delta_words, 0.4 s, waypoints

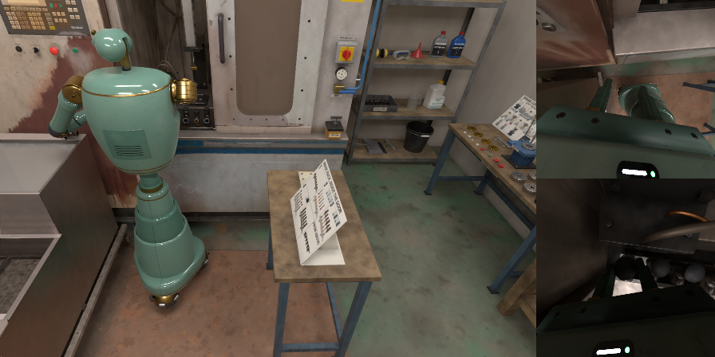R -709 917 1962, -13 94 32, 92 0 38, 37. L -807 957 1718, 9 94 33, 96 0 -26, 46. Base. Camera 1991, 2 61 80, 100 -3 0

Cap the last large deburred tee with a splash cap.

R down 6 away 2 tipaway 0 close 10 L right 0 B500500500
